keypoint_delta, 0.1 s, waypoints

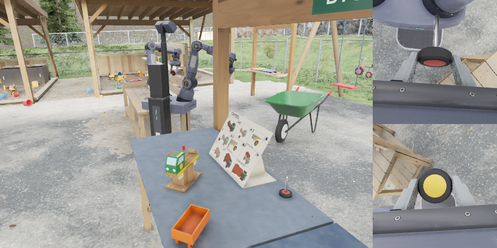R 358 378 2467, -8 76 65, 78 45 -43, 54. L -149 372 2780, -23 89 -39, -89 -3 45, 55. Base. Camera 715, -1 32 95, 100 4 0

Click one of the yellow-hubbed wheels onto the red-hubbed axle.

R500499500506506495492497504 L500500500508500496490499505 B450526552
